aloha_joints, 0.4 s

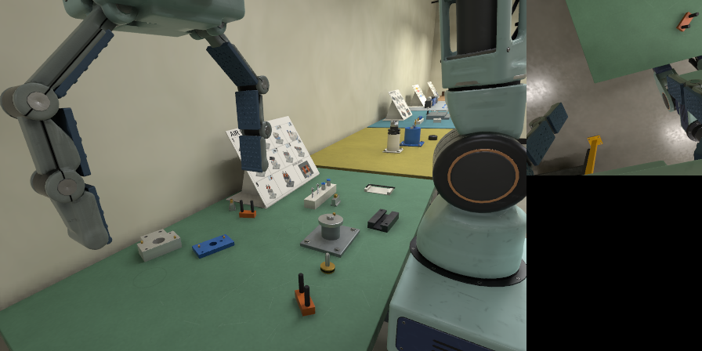R joints -7 3 60 98 -3 80 67, 203 356 324, 0 0 -100, 0 -100 0, 138. Torso joints 355. Base. Camera 36 484 400, 59 -75 -30, -80 -59 -8
[-0.114, 0.058, 1.047, 1.709, -0.051, 1.404, 1.169, 1.00, 0.355, 0.000, 0.000, 0.000]

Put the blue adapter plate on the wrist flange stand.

[-0.098, 0.069, 1.038, 1.713, -0.052, 1.391, 1.102, 1.00, 0.355, 0.000, 0.000, 0.000]
